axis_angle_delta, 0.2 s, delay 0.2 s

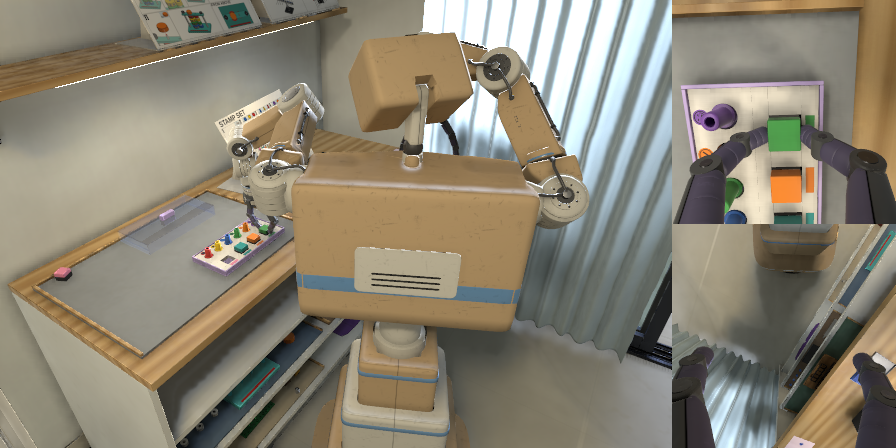R 407 -51 1080, 0 0 -100, 0 100 0, 126, tips 0 -74 146, 0 74 147. L 367 429 820, 16 -7 -98, -41 -91 0, 24, tips 0 21 145, 0 -20 146. Base. Camera -800 24 1600, 83 13 -54, 14 -99 -2

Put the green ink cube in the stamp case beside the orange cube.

right position: 0.0 0.0 0.0
left position: 0.0 0.0 -0.1; rotation: 0.09 -1.00 -0.02 0.1; gripper: 2.4; thumb: 0.0 0.2 0.0; index: 0.0 -0.2 0.0
base: 0.0 0.0 0.0
